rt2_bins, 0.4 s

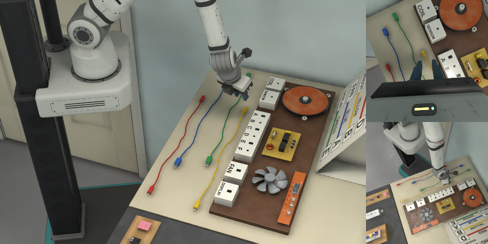R 528 -68 110, 32 30 -90, 69 -73 1, 25. Base. Camera 227 -1627 1399, 5 75 -66, 99 -10 -4

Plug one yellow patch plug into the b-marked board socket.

0 144 154 106 118 138 181 198 128 128 128
